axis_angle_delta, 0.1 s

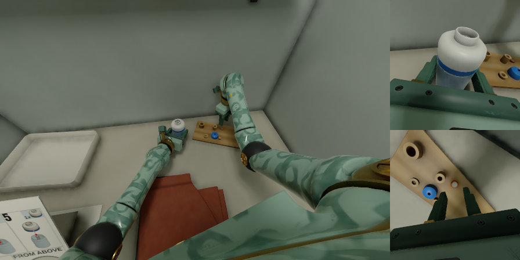R 523 -357 71, 0 0 -100, 40 -92 0, 33. L 578 -140 41, 70 -65 -30, -68 -74 0, 63. Base. Camera 126 -30 600, 58 -25 -77, -39 -92 0

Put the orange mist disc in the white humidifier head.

right position: 0.0 0.1 -1.0
left position: 0.0 0.0 0.0; rotation: 0.12 0.98 -0.14 0.1; gripper: 5.3
base: 0.0 0.0 0.0
